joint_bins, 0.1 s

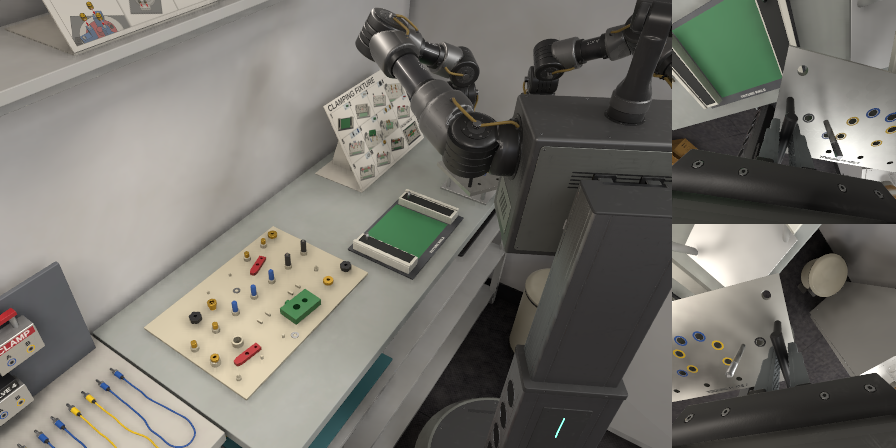R joints 109 -11 -128 75 -59 35 -32, 532 -2 203, -13 -7 -99, 48 -88 0, 13. L joints 110 34 -121 120 -60 19 22, 413 216 201, -23 -12 -97, 47 -88 0, 13. Torso joints 854. Base. Camera -887 439 1043, 77 7 -63, 9 -100 0

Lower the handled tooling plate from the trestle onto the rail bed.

128 128 128 128 128 128 128 0 128 128 128 128 128 128 128 1 128 129 128 141
